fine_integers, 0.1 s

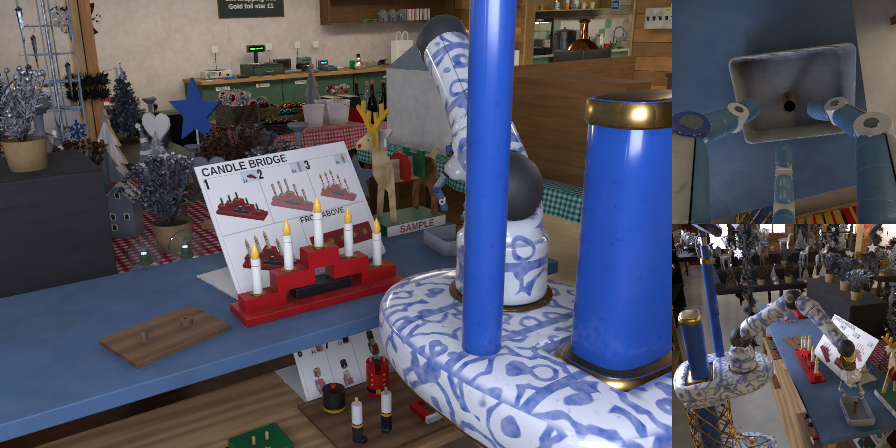R 542 -334 106, 23 -8 -97, -72 -69 -11, 51, tips 0 -34 147, 29 16 147, -29 17 147. Base. Camera -634 700 547, 83 -48 -29, -51 -86 -3
54187,-33379,10638,-28448,12313,-3870,5055,0,-3382,14699,2856,1638,14687,-2866,1652,14699,0,0,0

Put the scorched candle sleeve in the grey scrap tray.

51666,-31497,13937,-28595,12346,-7171,8004,0,-4851,14684,4187,2440,14684,-4196,2463,14695,0,7,-1
